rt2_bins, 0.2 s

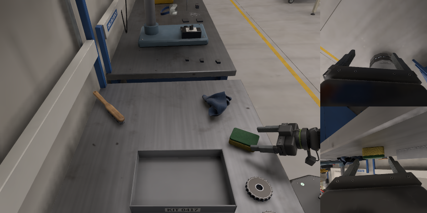R 425 -392 945, 23 -85 -47, 97 26 0, 88. L 641 235 840, 0 0 -100, 0 -100 0, 110. Camera 1010 -242 1547, -50 -57 -65, -72 69 -5

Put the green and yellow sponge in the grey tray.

0 131 120 115 128 128 131 51 128 128 128 128 128 128 0
